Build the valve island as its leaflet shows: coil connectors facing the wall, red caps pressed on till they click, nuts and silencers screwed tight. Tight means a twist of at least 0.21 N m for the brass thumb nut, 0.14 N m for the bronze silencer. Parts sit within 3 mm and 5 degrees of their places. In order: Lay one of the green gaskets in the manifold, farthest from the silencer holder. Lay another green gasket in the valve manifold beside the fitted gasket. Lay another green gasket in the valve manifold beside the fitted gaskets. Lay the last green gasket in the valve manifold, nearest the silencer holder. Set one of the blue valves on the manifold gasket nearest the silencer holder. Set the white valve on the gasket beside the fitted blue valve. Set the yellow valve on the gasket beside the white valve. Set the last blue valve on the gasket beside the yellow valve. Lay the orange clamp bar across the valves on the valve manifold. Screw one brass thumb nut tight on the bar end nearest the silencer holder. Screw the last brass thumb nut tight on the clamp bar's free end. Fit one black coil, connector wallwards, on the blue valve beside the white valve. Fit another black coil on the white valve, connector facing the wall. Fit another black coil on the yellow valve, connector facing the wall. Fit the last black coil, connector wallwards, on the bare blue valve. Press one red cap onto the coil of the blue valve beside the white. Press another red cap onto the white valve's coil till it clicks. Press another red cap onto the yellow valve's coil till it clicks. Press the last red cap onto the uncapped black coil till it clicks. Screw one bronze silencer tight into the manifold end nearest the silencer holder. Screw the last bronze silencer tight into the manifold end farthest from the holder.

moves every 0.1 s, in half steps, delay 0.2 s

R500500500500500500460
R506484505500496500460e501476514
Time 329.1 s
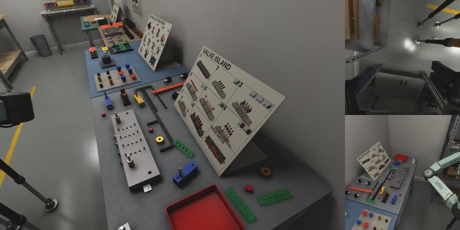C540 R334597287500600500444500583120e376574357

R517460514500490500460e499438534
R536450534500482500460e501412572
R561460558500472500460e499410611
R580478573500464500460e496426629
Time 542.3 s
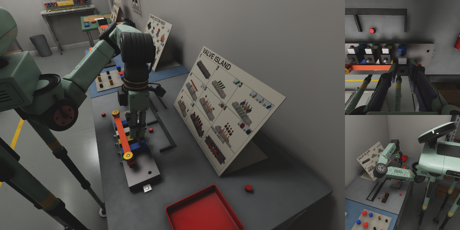C540 R468594348481598491540499408025e442550435

R503504503499500502500
R503510503
R502514501
R500520500
R500524500
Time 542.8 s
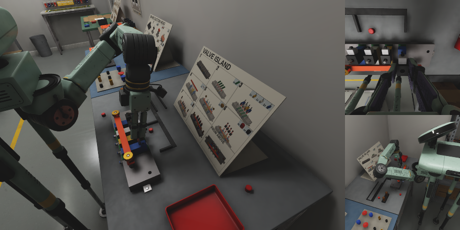C540 R469596349481598490540499408025e442551435

R500526500
R500528500
R500526500
R500522500
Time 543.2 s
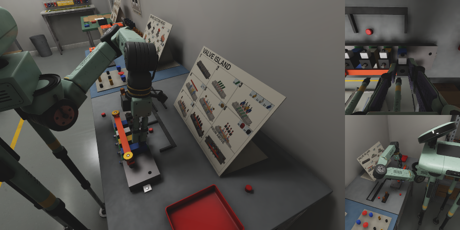C540 R469601349481598490540499408025e443553436

R500516500
R500512500
R500506500
hold
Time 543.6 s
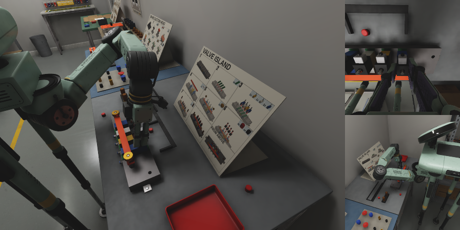C540 R469606349481598490540499408025e443554436

hold
R500502500500500500510
R500502500500500500507
hold
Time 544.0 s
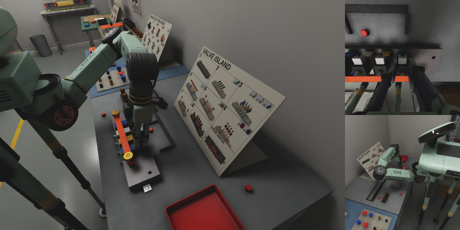C540 R469606349481598490540499408026e443554436

hold
hold
hold
R500464500
R500430503
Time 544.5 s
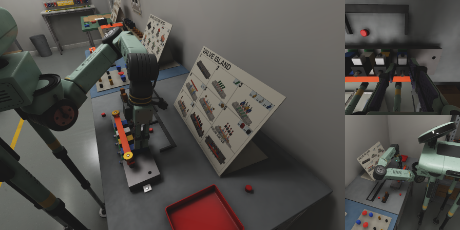C540 R469606349481598490540499408033e443555437

R496422520501500498500e479478503
R490434545501500498500e463492518
R484456576503500497500e439510537
R477476599504500495500e420528549
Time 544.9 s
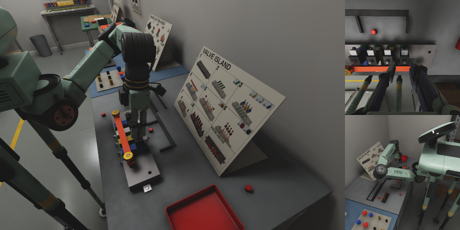C540 R468591353482598490540498408033e438550437

R475490608504500495500e397520548
R475496614504500495500e379508541
R473500612504500495500e370496527
R473502612504500495500e369492513
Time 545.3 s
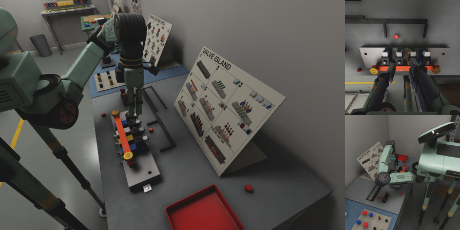C540 R463588375486599492540498408033e417554447

R474502615504500495500e374496504
R473500612504500495500e385496495
R473502612505500497500e390490486
R475506611507500495500e401492480
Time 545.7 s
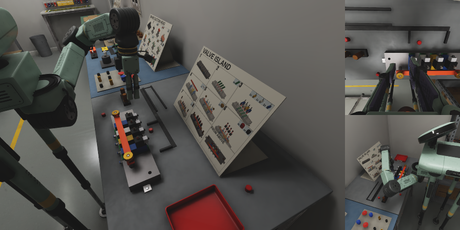C540 R456588402490599494540498408033e390554449

R475512611505500494500e408492475
R475518614505500494500e421504478
R476528609504500495500e432502478
R477540605504500495500e444514482
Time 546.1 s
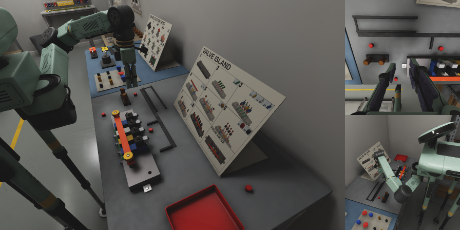C540 R451591426494600496540499408033e370554444

R478552595505500494500e454530492
R480568586505498494500e457522489
R486578565505498494500e465518488
R490580542504500495500
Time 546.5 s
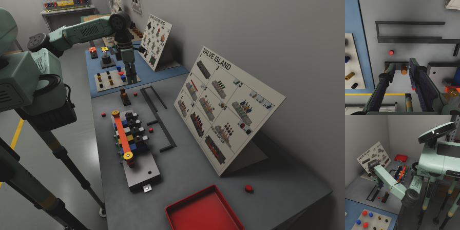C540 R447601444498600498541499409033e360558441

R496568523
R499550510
R500526503
R500510500
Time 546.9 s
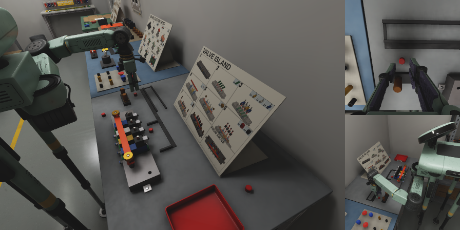C540 R445616450499600499541499409033e356564441

R500500500501500498500
hold
R500504500
R501520498
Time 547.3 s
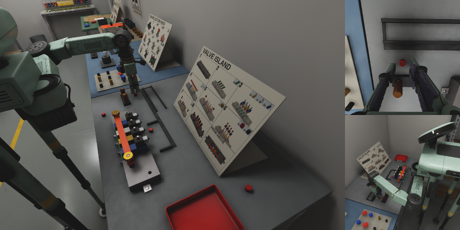C540 R445617450500600500541500409033e356565441

R501536498
R500534500
R500520500
R500508500
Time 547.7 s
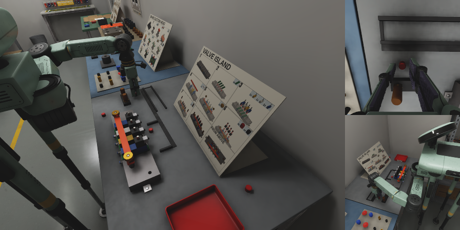C540 R445622450500600500540500409033e356567442

hold
hold
R500500500503500500477
hold
R500500500500500500500
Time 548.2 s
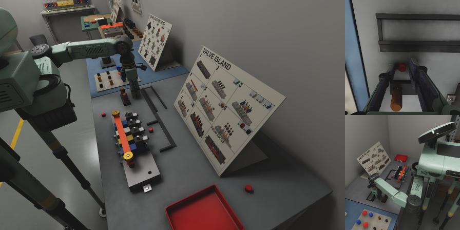C540 R445624450500600500541500409033e355568442

hold
hold
hold
hold
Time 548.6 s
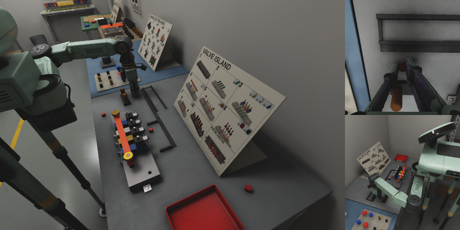C540 R445624450500600501541500409016e355568442

hold
hold
hold
R501472498
R502442494
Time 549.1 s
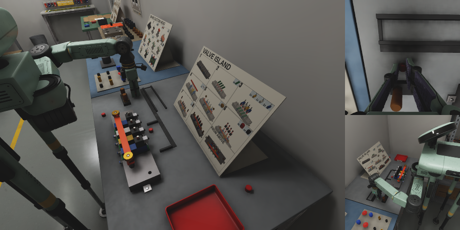C540 R445624450500600501541500409016e355568442

R502418483
R501408469
R502410449
R505420430
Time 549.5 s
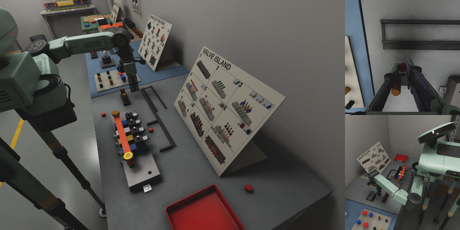C540 R446610447500600501540501409016e356560440

R508440414
R511456403
R509474396
R508486390e535494515
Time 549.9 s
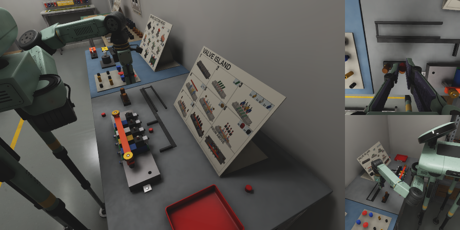C540 R447595431500600501540501409016e359550437

R508496390e546504524
R510500389e562506530
R510500389e568494522
R510502389e582492521
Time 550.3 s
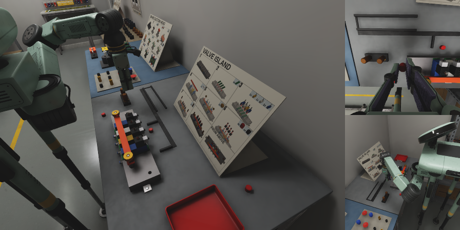C540 R449592409500600502541502409016e368548441

R509504399e583486514
R507508413497502500500e585496516
R506516436e567502511
R505524461e537502506
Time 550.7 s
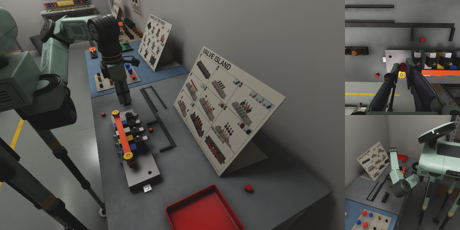C540 R451592386500600502540502409016e386545444

R500518482
R500506494
hold
hold
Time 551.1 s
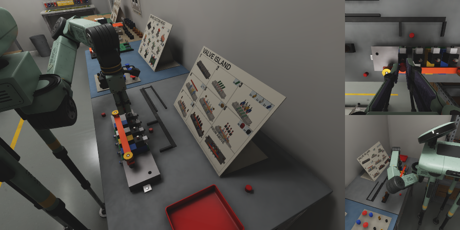C540 R452596379500600501540501408016e391545445

R510502506
R521504510
R516504506
R506504502
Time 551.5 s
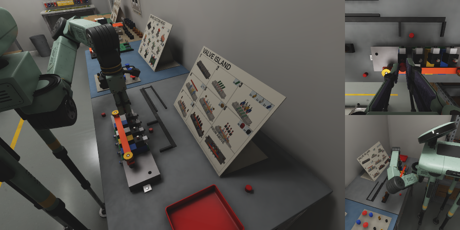C540 R454596380500600500540500408016e392545445

R500508500498500499500e505514507
R500512500e511524512
R500518500e515528513
R500522500e516528512
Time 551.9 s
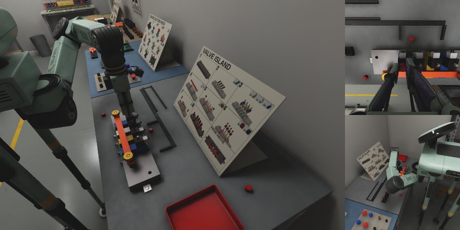C540 R455597380500600500540499408016e393548446

R500520500e510518506
R500514500e503508503
R500514500
hold
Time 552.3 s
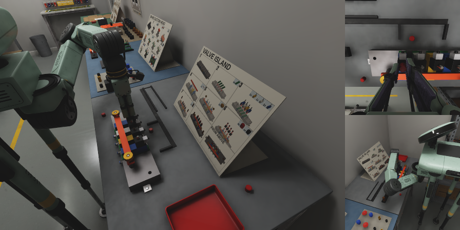C540 R454600380500600500540500408016e395551448

hold
R500504500
R500496500
R500494500
hold
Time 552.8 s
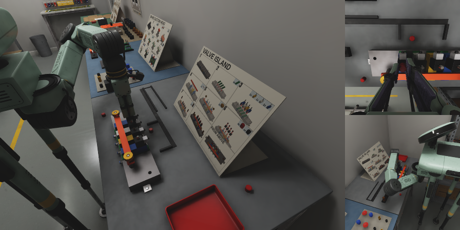C540 R454600380500600500540500408016e395551448

hold
R500500500
hold
hold
hold
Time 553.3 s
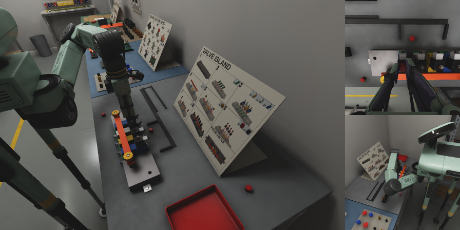C540 R454600380500600500540500408016e395551448

R500500500500500500510
R500500500500500500509
hold
hold
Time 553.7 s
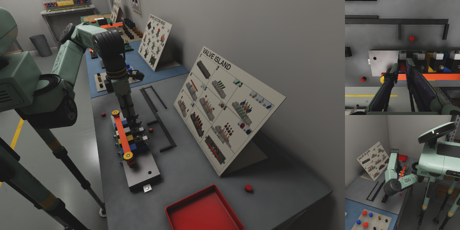C540 R454600380500600500540500408021e395551448

hold
hold
R498464499
R500432497
R501448498
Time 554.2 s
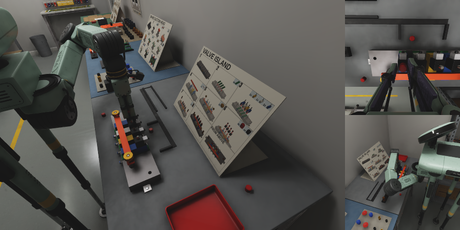C540 R454599380500600500540500408025e395550447

R500482500
hold
hold
B499499500
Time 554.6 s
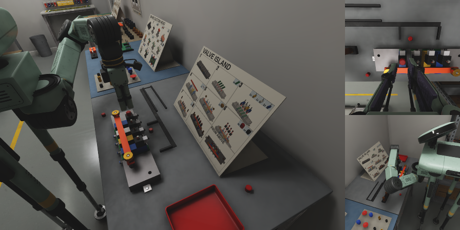C540 R454591380500600500540500408025e395548446

B493494500
B481485500
B470476500
B464471500
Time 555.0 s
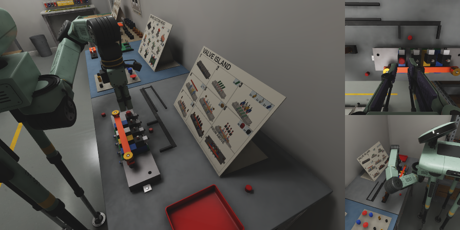C540 R453591377500600499540499408025e393548442

B465472500
B472477500
B486488500
hold
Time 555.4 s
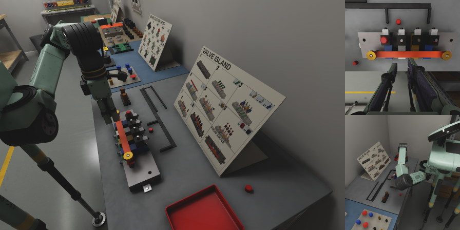C540 R443590358500600500540500408025e385548426

hold
hold
hold
hold
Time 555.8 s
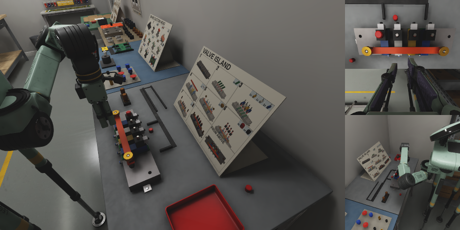C540 R443591359500600500540500408025e384548425

hold
R487504524500500500509
R471508549
R457512574e407548506
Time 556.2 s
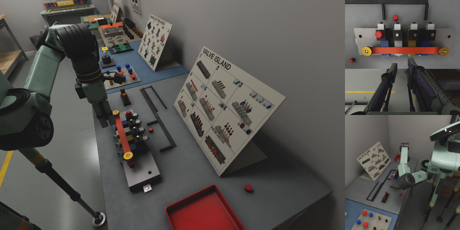C540 R442591361500600500540500408025e382549426

R449516588e368528483
R444516594e350508459
R444516594e365510451
R447522594502498501500e381510444
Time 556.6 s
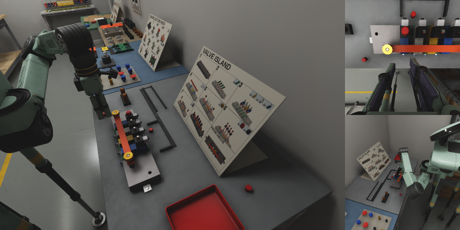C540 R432594378501600499540499408034e356556423

R448528593e394502436
R448538590e410514442
R452550583e429514448
R463564566e448522462
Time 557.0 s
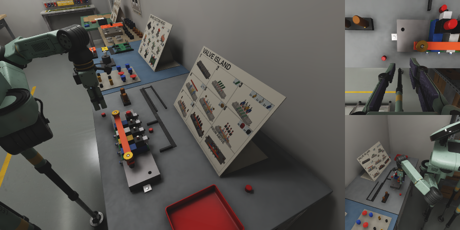C540 R421600398500600499541499409034e333559411

R473570546
R486562525
R495546512
R499524504
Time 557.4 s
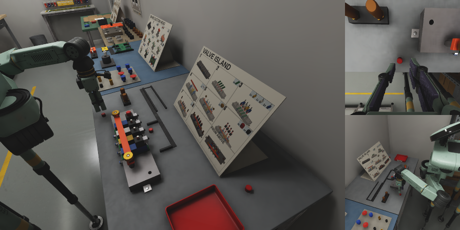C540 R414615409500600499540499409034e325566405

R500508500
hold
R500500500
hold
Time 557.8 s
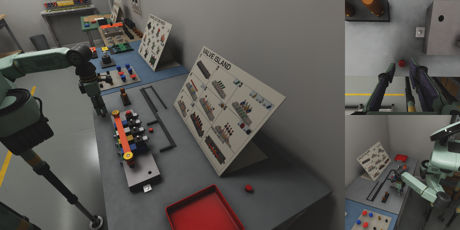C540 R414617409500600500541500409034e325568405

hold
hold
R500500503
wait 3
R500520500
R498538499
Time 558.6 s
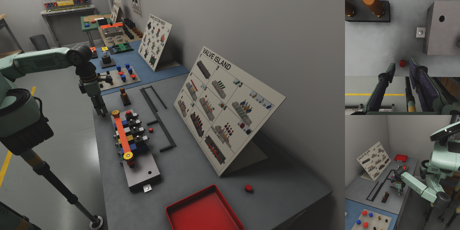C540 R414617409500600500541500409034e325568405

R498534499
R498518499
R500508500502500501500
R500502500
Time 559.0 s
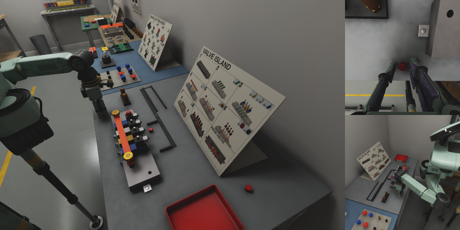C540 R414623409500600500541500409034e324571406

hold
R500500500500500500475
R500500500
hold
